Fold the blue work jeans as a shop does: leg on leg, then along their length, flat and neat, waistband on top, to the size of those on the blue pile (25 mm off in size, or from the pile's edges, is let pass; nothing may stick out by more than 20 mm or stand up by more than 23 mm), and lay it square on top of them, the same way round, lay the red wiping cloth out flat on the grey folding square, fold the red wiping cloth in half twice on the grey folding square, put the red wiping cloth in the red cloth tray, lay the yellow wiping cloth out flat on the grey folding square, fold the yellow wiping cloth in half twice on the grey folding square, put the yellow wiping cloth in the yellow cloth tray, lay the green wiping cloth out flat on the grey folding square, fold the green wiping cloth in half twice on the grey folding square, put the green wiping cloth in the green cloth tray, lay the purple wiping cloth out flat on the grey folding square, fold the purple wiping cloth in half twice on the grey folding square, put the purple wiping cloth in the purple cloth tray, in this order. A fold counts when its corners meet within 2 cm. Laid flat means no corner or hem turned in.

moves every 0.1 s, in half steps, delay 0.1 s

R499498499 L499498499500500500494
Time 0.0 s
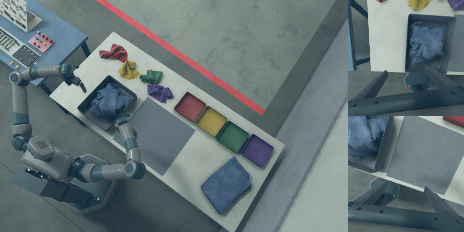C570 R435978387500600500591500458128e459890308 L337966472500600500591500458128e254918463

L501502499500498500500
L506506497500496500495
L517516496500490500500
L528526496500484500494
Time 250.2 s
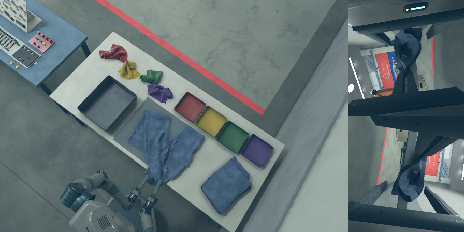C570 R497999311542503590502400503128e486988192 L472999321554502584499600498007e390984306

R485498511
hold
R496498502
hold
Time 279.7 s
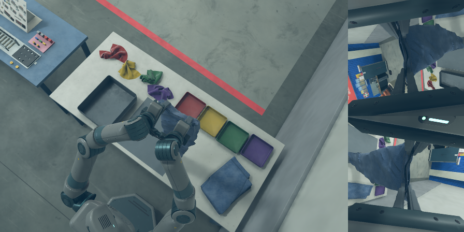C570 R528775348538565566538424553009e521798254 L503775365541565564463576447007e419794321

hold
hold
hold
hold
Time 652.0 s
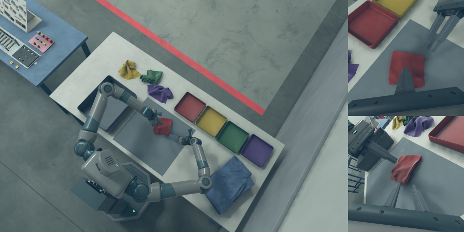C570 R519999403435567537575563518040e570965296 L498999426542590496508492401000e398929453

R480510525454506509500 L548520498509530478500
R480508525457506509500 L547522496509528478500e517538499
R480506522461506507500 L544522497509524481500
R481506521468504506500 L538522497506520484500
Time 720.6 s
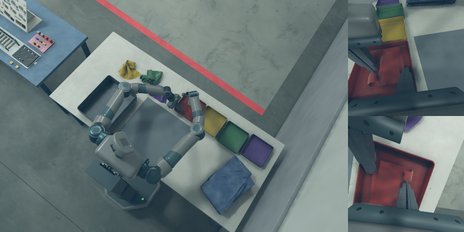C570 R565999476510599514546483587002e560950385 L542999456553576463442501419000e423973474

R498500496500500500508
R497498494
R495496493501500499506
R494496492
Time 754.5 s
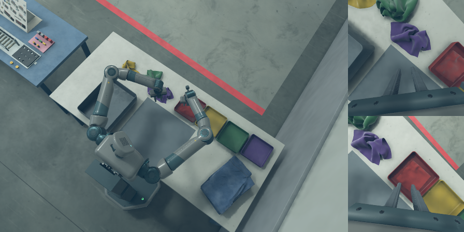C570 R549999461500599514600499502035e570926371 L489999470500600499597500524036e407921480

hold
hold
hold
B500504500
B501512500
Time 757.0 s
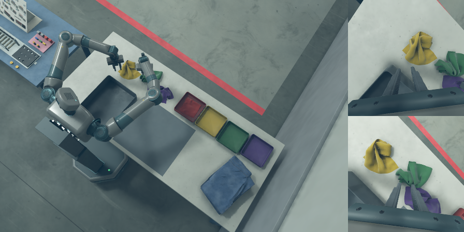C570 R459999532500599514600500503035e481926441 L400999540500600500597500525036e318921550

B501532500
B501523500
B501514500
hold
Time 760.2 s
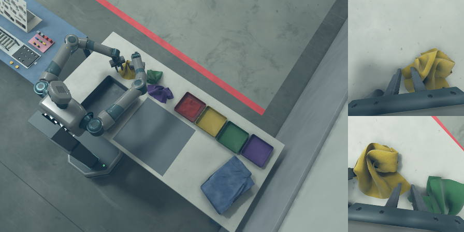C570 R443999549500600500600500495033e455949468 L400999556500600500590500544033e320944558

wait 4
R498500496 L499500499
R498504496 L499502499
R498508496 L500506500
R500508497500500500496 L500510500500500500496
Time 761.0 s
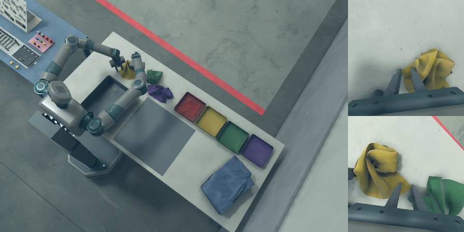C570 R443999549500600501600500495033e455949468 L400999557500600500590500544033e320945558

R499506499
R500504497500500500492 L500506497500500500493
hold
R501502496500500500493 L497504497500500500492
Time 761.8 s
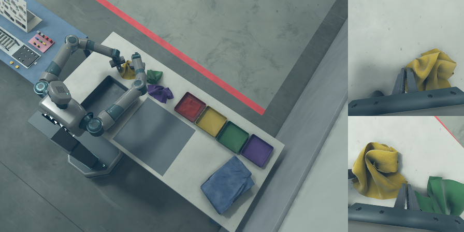C570 R443999549500600501600500495007e455950469 L400999557500600500590500544008e320945558

R506502497
R504502498 L491504495
R504502498
R504502498 L493502496
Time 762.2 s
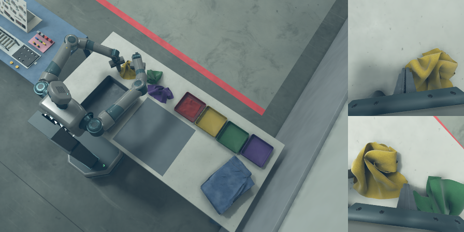C570 R444999549500600501600500495000e455951468 L399999556501600500590499544002e320944558

R503500497e493500507 L494500495
R503498497 L494498495
R503492497 L493494493
R503486497 L490486493
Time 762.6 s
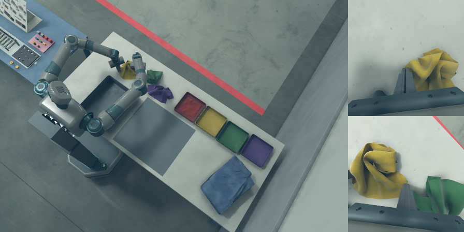C570 R444999549500600501600500495000e455950468 L398999556500600500590500544002e319944558

R501472496 L485472492
R500458497 L481458488
R500454497 L481454488
R500458497 L484458488
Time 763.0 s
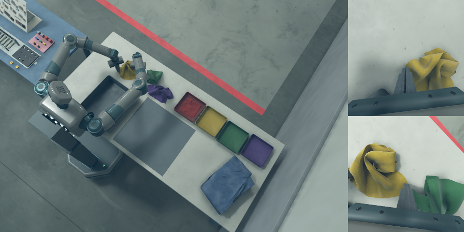C570 R445999549500600501600500495000e456948468 L396999555500600500590500544002e317942559

R501472496 L488472492
hold
R500492497
hold
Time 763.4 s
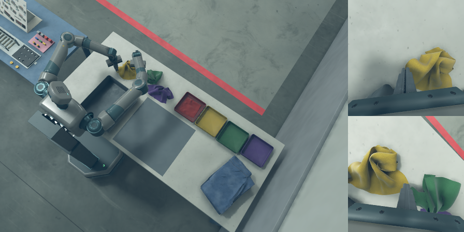C570 R445999548500600501600500495000e456945467 L394999554500600500590500544002e314939560

hold
hold
R497500497500500500510
R494504497500500500518
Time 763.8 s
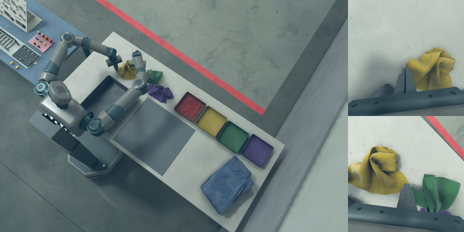C570 R445999549500600500600500495000e456945467 L394999554500600500590500544002e314939560

R491510498500502500500
R490514496500502500509
R488518495
R488520495500502500505
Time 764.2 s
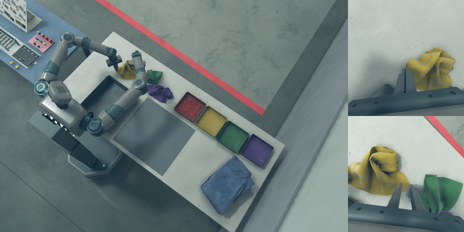C570 R444999548500600500600500494027e456946467 L394999554500600500590500544002e314939560

R490520496
R493520496
R496520496
R497520497
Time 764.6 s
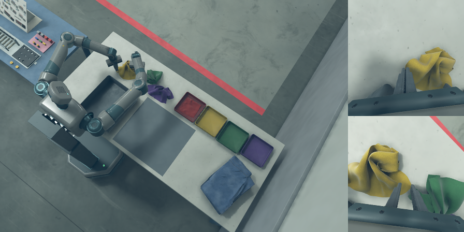C570 R443999548500600500600500494032e455948468 L394999554500600500590500544002e314939560

R500520497e489514509
R501518499
R501512499
R500510497
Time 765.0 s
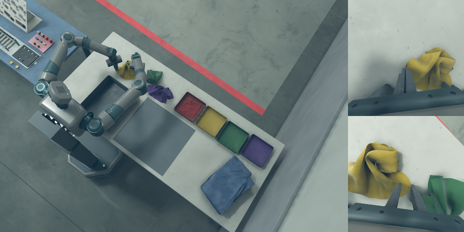C570 R442999548500600500600500494032e455949468 L394999554500600500590500544002e314939560

hold
hold
R500508497500500500493
hold
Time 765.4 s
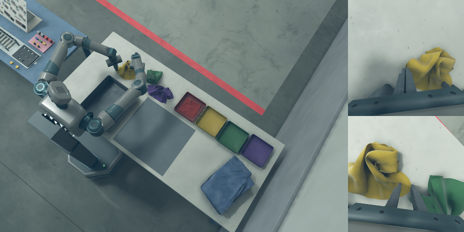C570 R442999548500600500600500494032e455949469 L394999554500600500590500544002e314939560

hold
hold
R498508496500500500494
R497508497
R496508496500500500493
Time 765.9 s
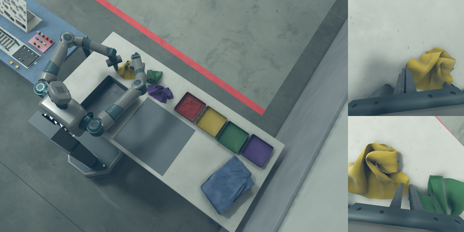C570 R443999548500600500600500493019e454949469 L394999554500600500590500544002e314939560

R493508496
R493508496500500500496
R491508495
R493508496499500501495
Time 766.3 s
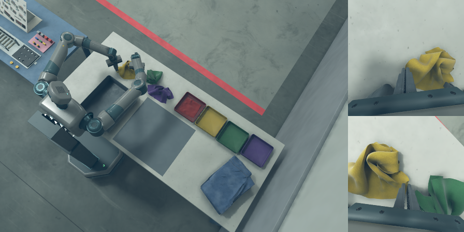C570 R442999548501600501600499493008e454949469 L394999554500600500590500544002e314939560

R493508496
hold
hold
hold
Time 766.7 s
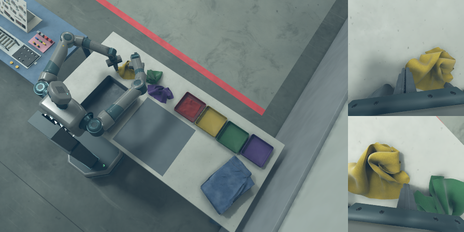C570 R441999548500600500600500493000e454949469 L394999554500600500590500544002e314939560

R497506494
R497504494
R498498496
R501492496
R506476497
R510460495
R510450498
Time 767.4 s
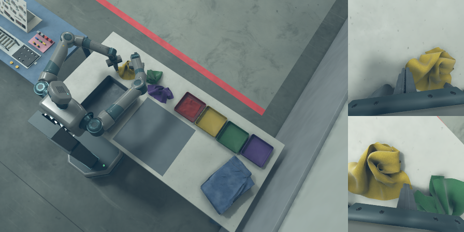C570 R441999548500600500600500493000e454949469 L394999554500600500590500544002e314939560

R508454497
R504468498
hold
hold
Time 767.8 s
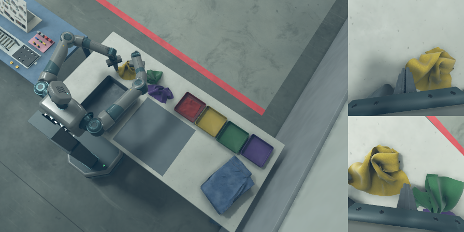C570 R443999548500600500600500493000e456945468 L394999554500600500590500544002e314939560

hold
hold
R496500496500500500512 L497496497
R493502496500500500524 L493494499
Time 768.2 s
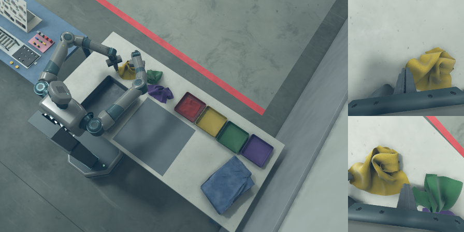C570 R443999548500600500600500493000e456945468 L394999554500600500590500544002e314939560

R488508495 L489494501
R485512492501502499512 L486492501
R483518492 L486492501
R484520494500502500508 L484492499
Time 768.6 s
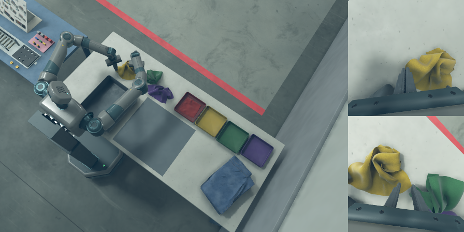C570 R441999548500600500600500493036e456945468 L393999554500600500590500544002e313938560

R488520495500502500500e490512508 L487494499
R491518495 L492494500e500498500
R496516496
R497516497
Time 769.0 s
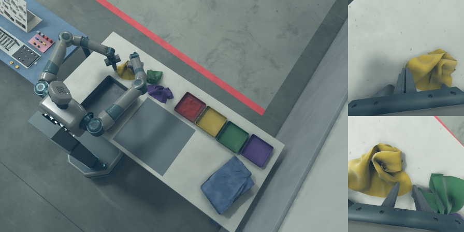C570 R440999547500600500600500492044e455947468 L391999554500600500590500544002e311938560

R500518497
R500518497
R500516497
R500512497 L499498499
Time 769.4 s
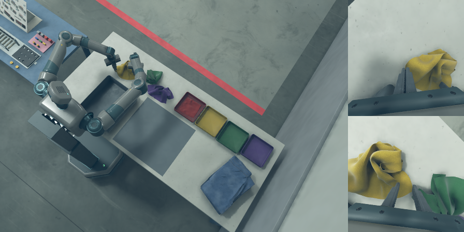C570 R440999547500600500600500492044e455948469 L391999554500600500590500544002e311937560

hold
R500506497500500500497
hold
hold
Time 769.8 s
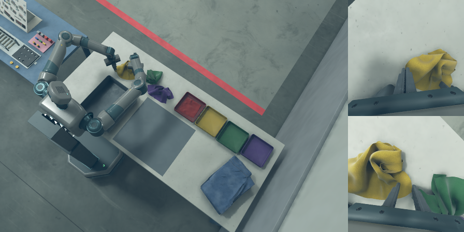C570 R440999547500600500600500492041e455948469 L391999554500600500590500544002e311937560

hold
R500506497500500500497
R497506497
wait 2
R497506497500500500497
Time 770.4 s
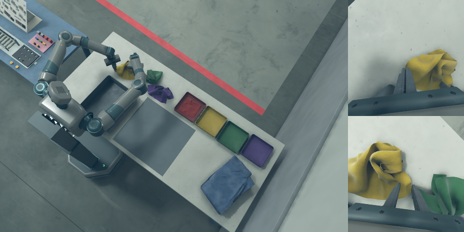C570 R439999547500600500600500492038e454949469 L391999554500600500590500544002e311937560

R497506497500500500497
R496506496500500500496
hold
R496506496500500500497
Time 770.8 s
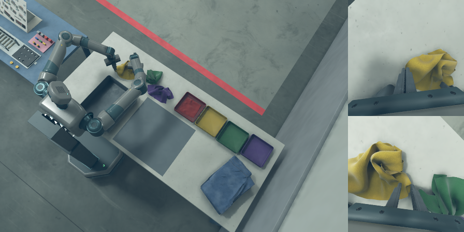C570 R439999547500600500600500492031e454949469 L391999554500600500590500544002e311937560

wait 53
L501500499
hold
hold
hold
hold
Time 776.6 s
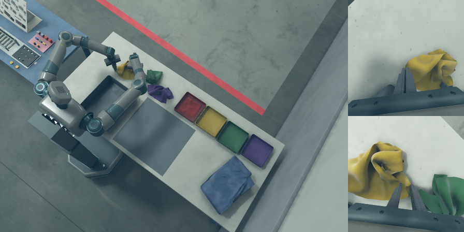C570 R439999547500600500600500492028e454948469 L391999554500600500590500544002e311937560

R496506496500500500492
R494506497500500500490
R491506498500500500494
R490506499500500500491
R489506498
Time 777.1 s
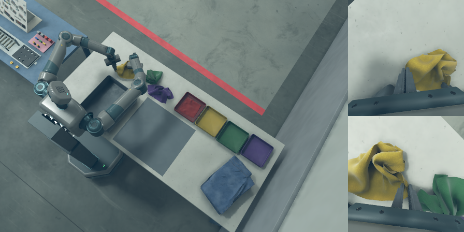C570 R438999547500600500600500492014e454948469 L391999554500600500590500544002e311937560

R489508498500500500495
R489508498
R490508496
R493506496
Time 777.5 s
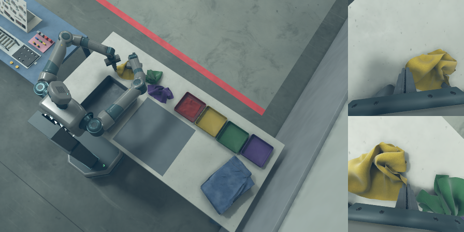C570 R437999548501600500600499492003e454948469 L391999554500600500590500544002e311937560

hold
R498502496
R500500494
R503494494
R504486496
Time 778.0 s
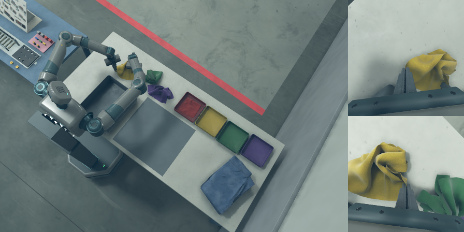C570 R436999548501600500600499492003e454948469 L391999554500600500590500544002e311937560

R510470495
R513452495
R513448495
R510452495
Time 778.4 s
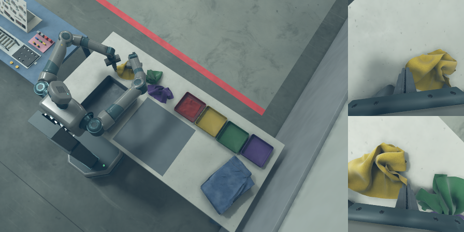C570 R438999547500600500600500492003e455946468 L391999555500600500590500544002e311937560

R506468497
R503482497
hold
hold
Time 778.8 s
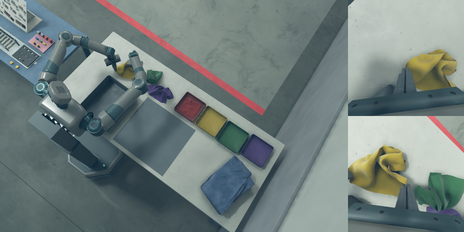C570 R439999547500600500600500492003e456943467 L391999554500600500590500544002e311937560

hold
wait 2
R501470499500508506500 L497472503500500494500
R503442500501516511500e508476488 L496444510498500490500
R504410501504526517500 L492410517498500485500
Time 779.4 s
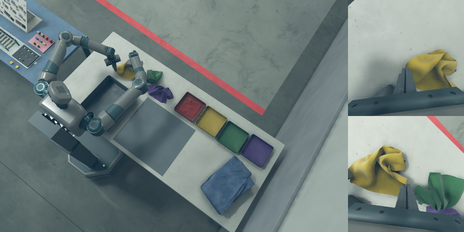C570 R439999547500600500600500491003e456943467 L391999555501600500590500544002e311937560

R503394500505532518500 L491394519498500482500e438454506
R500396497506536517500 L491394519502500483500
R500404494509538511500 L492406517505500486500
R500418492509538508500 L495418517507500490500
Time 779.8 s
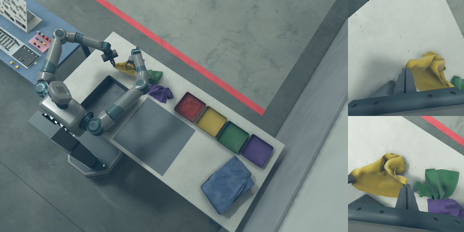C570 R440999547492600503597509476003e460936463 L390999558510600499589492544002e301930561

R498424490512540505500 L498426514508500491500
R497428489510540504500e521454468 L498430514510500492500
R495430487510540504500 L496432510510500492500
R492430485510538504500 L498430509510500492500
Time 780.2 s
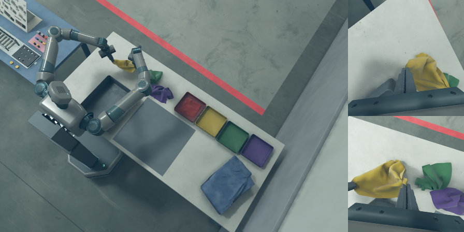C570 R439999546490599511589514457003e465929457 L389999561515599503589485543002e296924561

R492428482512538505500 L498430509510500492500
R491424483513538504500 L500426508510500492500
R492422482513540504500e512446460 L502422507510502492500
R492416482514538502500 L503416506511502491500e484460488
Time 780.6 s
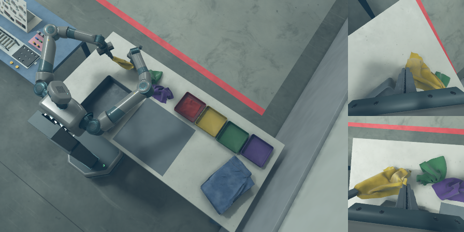C570 R438999544491598519578519441003e468921450 L389998562519598508588479542002e292919560

R496410480516538501500 L504410504512502490500
R495404479517538502500 L504406504514502488500
R496400475517538502500 L503402503514504488500
R493400472517536502500e503436452 L503402503514504488500
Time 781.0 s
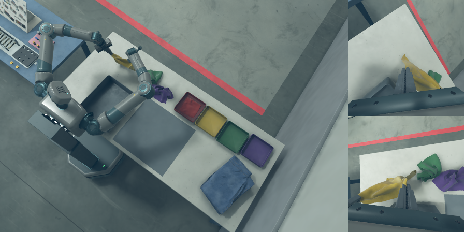C570 R438985542495596528564525427003e469911443 L390985563524596514587472540002e288912558

R494398471517536499500 L503398503514504488500
R494392468518534498500 L503392497515504487500
R493386464520532496500 L503386494516504485500e474454481
R493380461522532496500 L502376489516504482500
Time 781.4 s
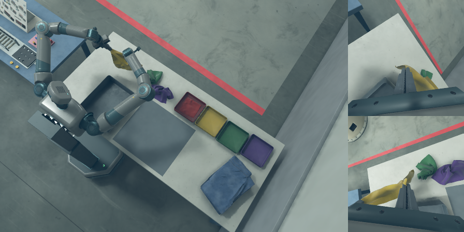C570 R437970538502593538549532419003e470900435 L391970564531593520586464536002e284906556

R491380459524530495500e486430441 L499376486516504482500
R493394464521524495500 L498390485515502484500
R494416471515518495500 L499414486514502488500
R498446482508512497500 L500446492
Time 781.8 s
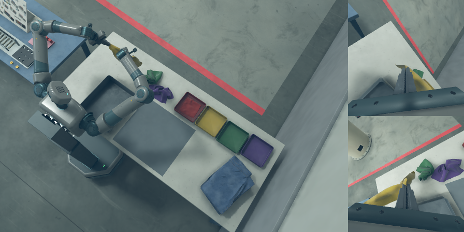C570 R436952532511587548536541416003e468889425 L391951562540588527583453531002e279898553

hold
hold
hold
hold
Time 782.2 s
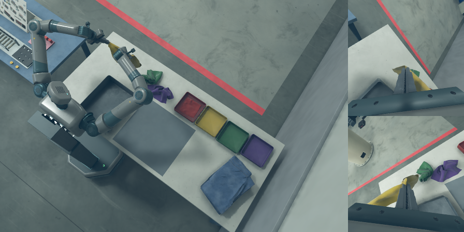C570 R436945530515585550533544416003e467885422 L391945562542585530582450529002e278896552

hold
hold
hold
hold
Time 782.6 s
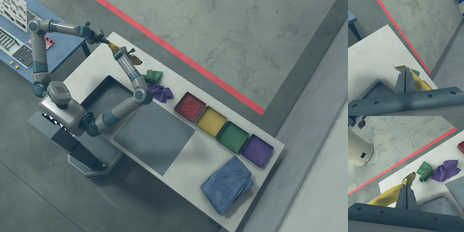C570 R435945530515585550533544416003e467885422 L391945561542585530581449528002e278896552

hold
hold
hold
hold
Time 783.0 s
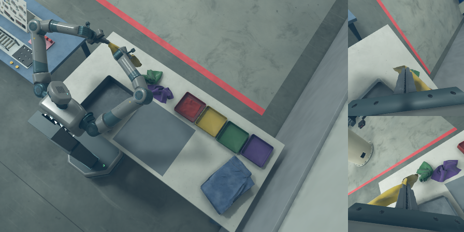C570 R436945530515585550533544416003e467885422 L391945562542585530582450528002e278896552

hold
hold
hold
hold
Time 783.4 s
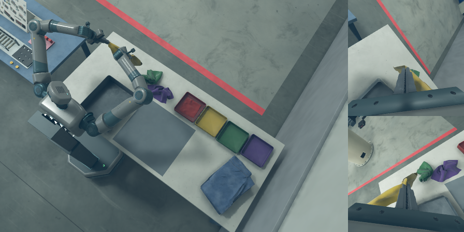C570 R435945530515585550533544416003e467885422 L391945562542585530582450528002e278896552

hold
hold
hold
hold
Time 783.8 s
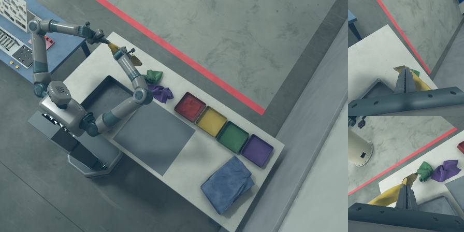C570 R435945530515585550533544416003e467885422 L391945562542585530582450528002e278896552

hold
hold
hold
hold
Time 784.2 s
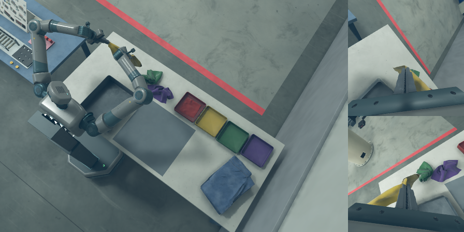C570 R435945530515585550533544416003e467885422 L391945562542585530582450528002e278896552

hold
hold
hold
hold
